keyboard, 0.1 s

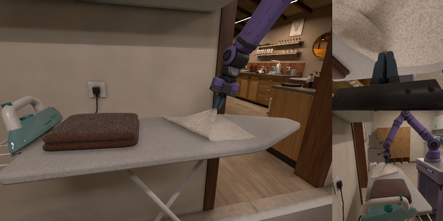R 210 163 649, -25 97 3, 96 25 -9, 3. Camera 1144, 0 28 96, 100 -1 0

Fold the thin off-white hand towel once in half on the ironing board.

> d16 f7 s9 e3 j1 z3
